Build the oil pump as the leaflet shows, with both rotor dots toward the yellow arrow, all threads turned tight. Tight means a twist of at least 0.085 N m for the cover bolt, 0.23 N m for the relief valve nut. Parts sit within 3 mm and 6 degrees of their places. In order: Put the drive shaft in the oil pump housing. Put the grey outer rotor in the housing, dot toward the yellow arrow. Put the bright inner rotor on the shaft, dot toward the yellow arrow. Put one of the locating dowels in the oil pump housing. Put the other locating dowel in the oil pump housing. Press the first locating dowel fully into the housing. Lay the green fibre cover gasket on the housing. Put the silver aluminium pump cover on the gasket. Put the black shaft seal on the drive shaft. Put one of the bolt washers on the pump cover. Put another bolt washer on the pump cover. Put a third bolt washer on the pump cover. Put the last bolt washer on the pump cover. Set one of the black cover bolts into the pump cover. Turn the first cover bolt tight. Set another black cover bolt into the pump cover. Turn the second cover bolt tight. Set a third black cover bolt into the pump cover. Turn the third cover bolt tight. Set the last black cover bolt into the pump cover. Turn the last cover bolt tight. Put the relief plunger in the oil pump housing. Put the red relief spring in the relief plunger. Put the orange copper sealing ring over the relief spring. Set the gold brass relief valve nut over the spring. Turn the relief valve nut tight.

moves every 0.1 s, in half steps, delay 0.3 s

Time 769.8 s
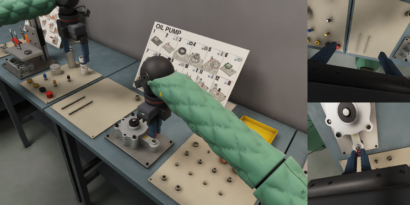C538 R503633385500600500564500577011e572599281 L428607458499600499576500435110e308583446

hold
hold
R502496494
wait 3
R499498498
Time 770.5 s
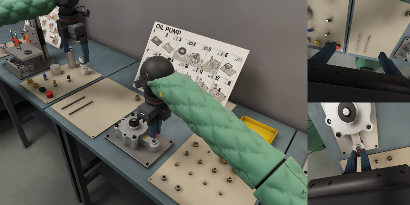C538 R504633385500600500564500577011e572599281 L428607458499600499576500435110e308583446

R497500497
R497502495
R497504495500498500500
R499504496
R501506498
R501506498
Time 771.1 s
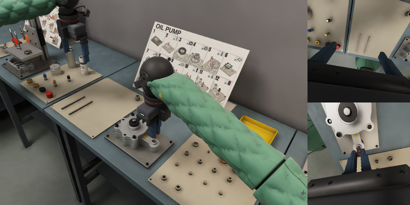C538 R503634385500600500564500577011e572600281 L428607458499600499576500435110e308583446

R501506498
R499506498
R499506498
R499506496
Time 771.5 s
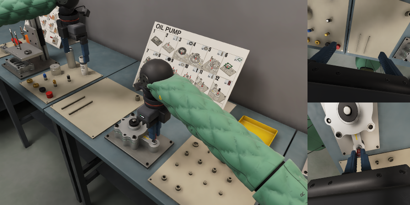C538 R503635385500600500563500578011e572601281 L428607458499600499576500435110e308583446

R501506496
R501508498
R501508498
R501498498
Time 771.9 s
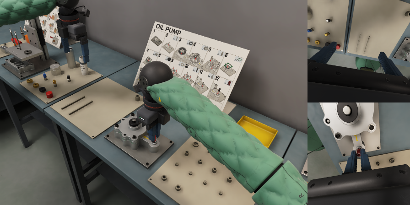C538 R503637385500600500563500578011e572602280 L428607458499600499576500435110e308583446

hold
hold
hold
hold
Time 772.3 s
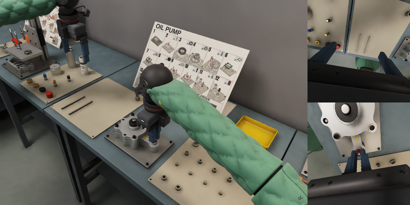C538 R503638385500600500563500578011e572602280 L428607458499600499576500435110e308583446

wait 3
R499498498
R498500499502502501500
R498504499
R501504498
R501496498
hold
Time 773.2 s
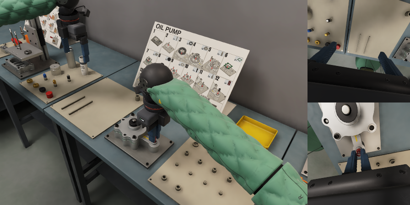C538 R503638385500600501564499577011e572602280 L428607458499600499576500435110e308583446

hold
hold
hold
hold
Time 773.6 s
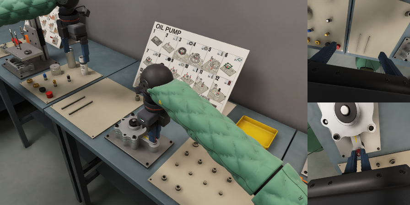C538 R503638385500600501564499577011e572602280 L428607458499600499576500435110e308583446

hold
R499498498
hold
R499500498
hold
R499500498
R499500498
hold
R501500498
R501500498
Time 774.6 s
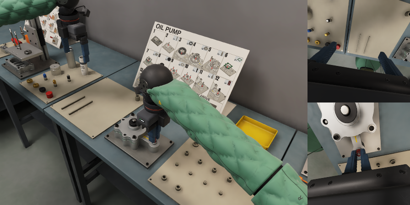C538 R503639385500600501564499577011e572603280 L428607458499600499576500435110e308583446

hold
R499500498
hold
R499500498
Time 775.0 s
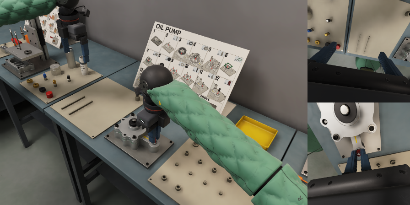C538 R503639385500600501564499577011e572603280 L428607458499600499576500435110e308583446

hold
hold
hold
R501498498500500500515
R501498498500500500513
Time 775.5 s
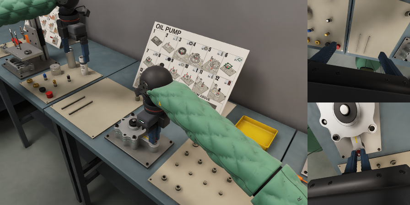C538 R503640385500600501564499577011e572603280 L428607458499600499576500435110e308583446

hold
hold
hold
hold
R499490496
